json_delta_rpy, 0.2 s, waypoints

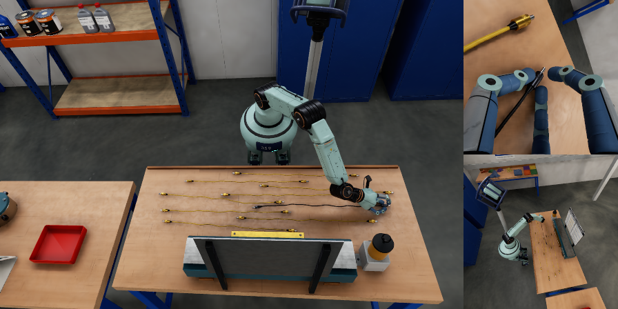R 475 506 19, -4 84 -55, 85 31 42, 20, tips 0 -17 147, 16 9 147, -15 10 147. Base. Camera 1204 -17 1310, -62 -11 -78, -6 99 -10

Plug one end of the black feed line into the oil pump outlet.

{"arm": {"position": {"x": -0.1, "y": 0.2, "z": -1.5}, "rotation": {"roll": -0.1, "pitch": 0.0, "yaw": 0.0}, "grip": 0.07, "thumb": {"thumb_x": 0.0, "thumb_y": 4.9, "thumb_z": -0.1}, "index": {"index_x": -5.0, "index_y": -3.0, "index_z": -0.6}, "middle": {"middle_x": 4.0, "middle_y": -3.0, "middle_z": -0.1}}, "base": {"forward": -0.2, "left": 0.0, "turn_left": 0.0}}
